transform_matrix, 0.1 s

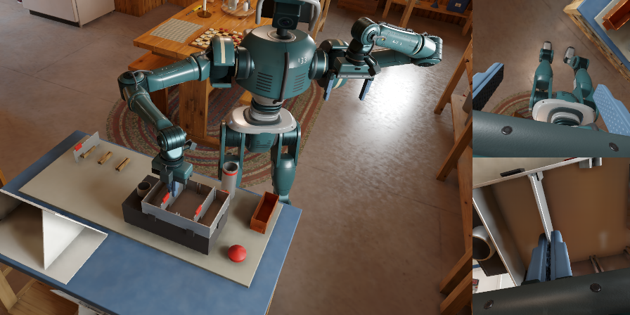R 459 -392 166, 0 0 -100, 50 87 0, 2. L 317 149 419, 0 0 -100, 0 -100 0, 110. Base. Camera 1257 -388 1000, -74 17 -65, 14 99 9
right matrix: -0.866 0.500 -0.002 0.459 0.500 0.866 0.001 -0.392 0.002 0.000 -1.000 0.166; gripper: 0.002
left matrix: 1.000 0.000 0.000 0.317 0.000 -1.000 0.000 0.149 0.000 0.000 -1.000 0.419; gripper: 0.110
base: 0.000 0.000 0.000

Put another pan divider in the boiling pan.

right matrix: -0.866 0.500 -0.002 0.459 0.500 0.866 0.001 -0.392 0.002 0.000 -1.000 0.164; gripper: 0.016
